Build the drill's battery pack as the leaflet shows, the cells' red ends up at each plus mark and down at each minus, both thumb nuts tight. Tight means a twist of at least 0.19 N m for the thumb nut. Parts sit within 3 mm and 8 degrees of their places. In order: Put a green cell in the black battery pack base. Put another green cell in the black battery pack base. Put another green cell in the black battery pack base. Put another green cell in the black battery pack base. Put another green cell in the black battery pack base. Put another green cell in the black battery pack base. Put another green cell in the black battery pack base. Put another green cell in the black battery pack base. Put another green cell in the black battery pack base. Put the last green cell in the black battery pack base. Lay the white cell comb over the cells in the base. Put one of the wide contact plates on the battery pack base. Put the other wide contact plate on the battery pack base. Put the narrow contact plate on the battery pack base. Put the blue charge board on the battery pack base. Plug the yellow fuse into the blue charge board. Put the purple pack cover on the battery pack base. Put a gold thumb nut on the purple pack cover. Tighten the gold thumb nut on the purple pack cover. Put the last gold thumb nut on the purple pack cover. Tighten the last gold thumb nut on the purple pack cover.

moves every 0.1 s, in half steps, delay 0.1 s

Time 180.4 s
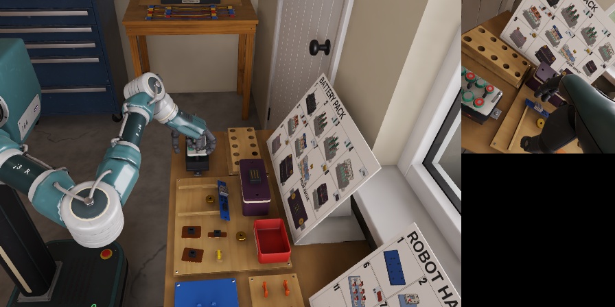C541 R474659429500600501600500510068t515505624i524588626m506589626r490540566l478539559e435628344

R500514413498504501500
R501514415498504501500
R502516416500504500500
R501522419500506500500
R499526422500506500500e439492443
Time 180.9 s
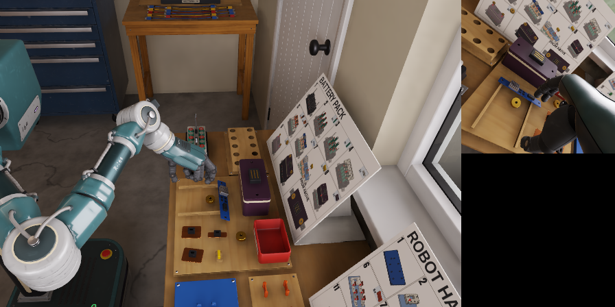C541 R475664405499600501600500506068t515505624i524588626m506589626r490540566l478539559e420627325

R501534432
R499546445
R499550462
R500544477
R500532489
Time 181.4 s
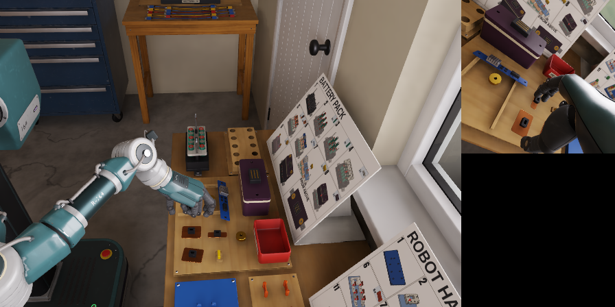C541 R476675390499600501600501504068t515505624i524588626m506589626r490540566l478539559e409628316

R501518496
R499510498
hold
hold
hold
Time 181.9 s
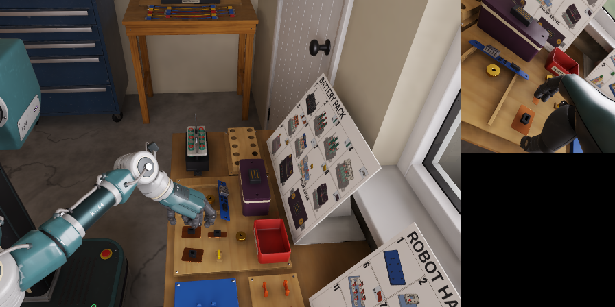C541 R476679389499600501600501504068t515505624i524588626m506589626r490540566l478539559e408629316

hold
hold
R499496503
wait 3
Ri499501500m500499499
Rt500496500i497506500m499487496
Rt500490500i495512500m499465480
Rt500485499i493515498m499459462
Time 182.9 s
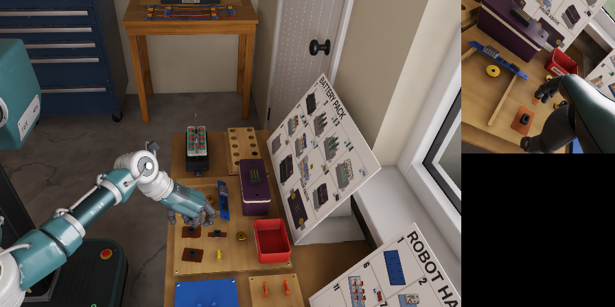C541 R476679389499600501600501504068t515503624i522591626m506581623r490540566l478539559e408629316

Rt500486499i494512498m500470458
Rm500489471
Rm501497489
Rm501499494
hold
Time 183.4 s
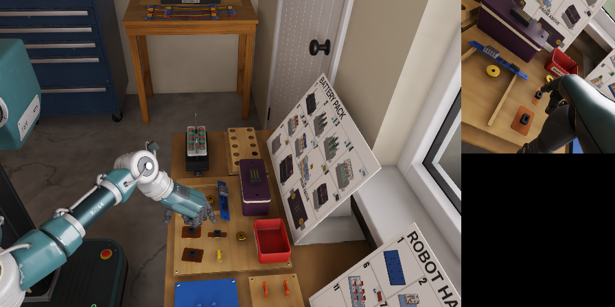C541 R476679389499600501600501504072t515488623i515606624m506544578r490540566l478539559e408629316

hold
R498502501t500509502i499491502
R498504501t500514502i499486502
R498506501t500517501i500483501
R498508501t500512500i500488500
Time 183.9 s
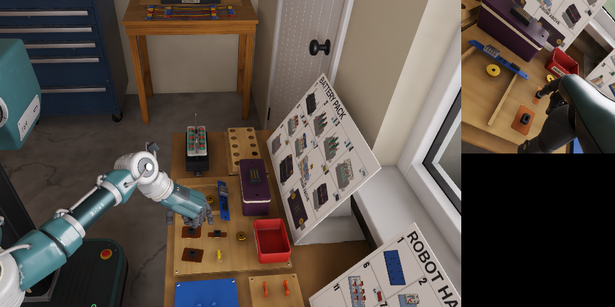C541 R476680388499600501600501504052t515501625i515592626m506543575r490540566l478539559e408629316

R499514503t500510500i500489500
R497516503t500512500i500488500
R497514503t500514500i500488500
R496512501t500511500i500488500
R498510501t500509500i500495500
